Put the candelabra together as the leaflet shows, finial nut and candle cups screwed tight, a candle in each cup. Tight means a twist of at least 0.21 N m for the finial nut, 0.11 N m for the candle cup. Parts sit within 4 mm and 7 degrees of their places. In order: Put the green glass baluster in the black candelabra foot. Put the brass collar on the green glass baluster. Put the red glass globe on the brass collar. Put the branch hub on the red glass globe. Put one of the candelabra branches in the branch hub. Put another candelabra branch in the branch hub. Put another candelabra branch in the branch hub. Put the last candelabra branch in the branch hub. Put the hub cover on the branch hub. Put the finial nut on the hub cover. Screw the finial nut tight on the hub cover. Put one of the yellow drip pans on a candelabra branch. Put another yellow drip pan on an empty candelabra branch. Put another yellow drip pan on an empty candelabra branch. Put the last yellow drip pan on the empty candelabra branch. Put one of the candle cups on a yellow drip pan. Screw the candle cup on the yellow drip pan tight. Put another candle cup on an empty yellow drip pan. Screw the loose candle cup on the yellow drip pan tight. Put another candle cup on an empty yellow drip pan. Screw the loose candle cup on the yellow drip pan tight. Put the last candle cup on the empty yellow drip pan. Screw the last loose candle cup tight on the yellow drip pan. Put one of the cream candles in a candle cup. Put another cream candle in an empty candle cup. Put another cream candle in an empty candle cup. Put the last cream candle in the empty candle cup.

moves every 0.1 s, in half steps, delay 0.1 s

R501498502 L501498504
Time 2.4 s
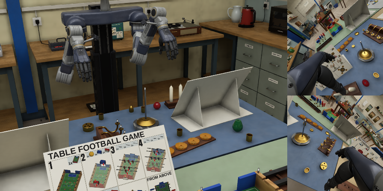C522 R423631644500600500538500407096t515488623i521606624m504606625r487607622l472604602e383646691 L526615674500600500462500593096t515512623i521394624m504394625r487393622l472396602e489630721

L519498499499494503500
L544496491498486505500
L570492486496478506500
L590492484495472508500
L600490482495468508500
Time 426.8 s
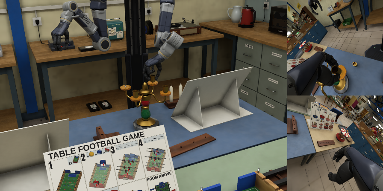C522 R384607698500600500452500412043t515517624i524576625m507576625r490541566l479539559e432615750 L508640654499600501598501482022t514472624i524435625m506435625r490457556l478458551e526605717

L501500502500462500500t500502500i500497500m500497500
L501500504500438500500t500502500i500496500m500497500
L501498504499416498500i500499500
L501498504499404498500i500501500
L501498502500402500500t501501500i500501500m500499500r500501502l500501502
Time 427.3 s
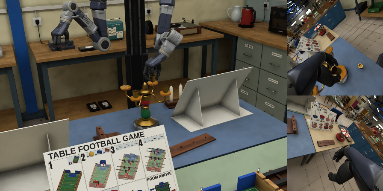C522 R384607698500600500452500412043t515517624i524576625m507576625r490541566l479539559e432615750 L508640654500600501593500536028t514475624i524432625m506432625r490457556l478458551e525610729

L503500501500402500500i500499500r500502504
L503500501499404498500m500499500r500503505l500502505
L501500502499404498500t500501500r500501506l500501503
L500500500500404500500r500500504e504502533
L500500500500404500500r500499503l501500502
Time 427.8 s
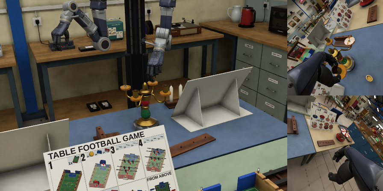C522 R384607698500600500452500412043t515517624i524576625m507576625r490541566l479539559e432615750 L509640654500600501528499596030t515476624i524431625m506431625r490459562l478460556e530615748

L499500503499402498500r500500502
L501500502499400498500i500499500r500500502
L501498502499400498500l500500502e436488467
L501500504501400497500r500501501
L500500504502400499500
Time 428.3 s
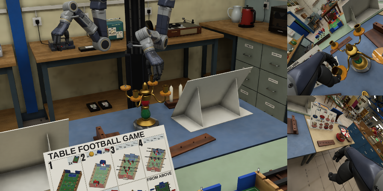C522 R384607698500600500452500412043t515517624i524576625m507576625r490541566l479539559e432615750 L509640653499600499447500585030t515476624i524430625m506431625r490459565l479460558e522613746

L500498504502400499500
L501498504504400499500
L503498503504408499500
L501498502502426499500
L501498502500450500500
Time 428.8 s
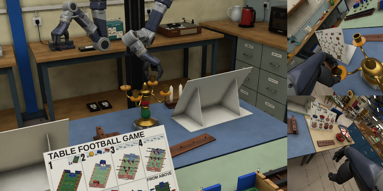C522 R384607698500600500452500412043t515517624i524576625m507576625r490541566l479539559e432615750 L509640654501600501400501503031t515476624i524430625m506431625r490460566l479460559e502603731

L503498503500478500500
hold
L501500504
hold
Lt500493500i500506500m500507500
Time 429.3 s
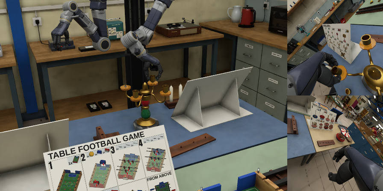C522 R384607698500600500452500412043t515517624i524576625m507576625r490541566l479539559e432615750 L509640654501600501401501487031t515476624i524430625m506431625r490460566l479460559e499599726

Lt500489500i500510500m500510500
Li500510500m500505500
Lt501499499i499499500m500501499
Lt502492498i499501499m500503498r500500499
Lt502486495i498504498m500507497r500500497l500500498
